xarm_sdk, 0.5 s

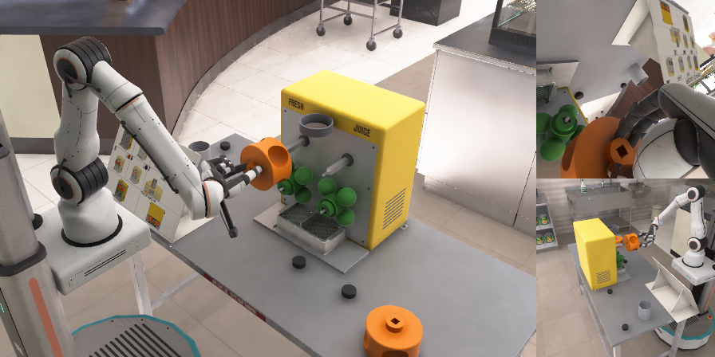R 425 -284 297, 100 -2 -1, 1 87 -49, 34, tips 22 37 177, 35 92 178, 8 92 178, -14 60 79, -31 59 72. Base. Camera -469 -1208 1135, 60 57 -56, 69 -73 -1
arm.set_servo_cartesian([424.9, -283.7, 297.2, -91.0, 60.6, -91.9])
arm.set_gripper_position(209)
arm.move_thumb(21.8, 37.0, 176.5)
arm.move_index(34.8, 91.9, 178.2)
arm.move_middle(8.2, 91.9, 178.1)
arm.move_ring(-14.1, 60.5, 79.4)
arm.move_little(-30.9, 59.3, 72.0)
base.move(0.0, 0.0, 0.0)

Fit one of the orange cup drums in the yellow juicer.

arm.set_servo_cartesian([440.2, -285.4, 300.4, -86.9, 60.2, -87.3])
arm.set_gripper_position(118)
arm.move_thumb(25.5, 76.0, 163.3)
arm.move_index(31.0, 71.0, 171.3)
arm.move_middle(7.9, 73.5, 170.4)
arm.move_ring(-14.3, 60.8, 79.0)
arm.move_little(-30.3, 59.3, 72.0)
base.move(0.1, 0.0, 0.0)
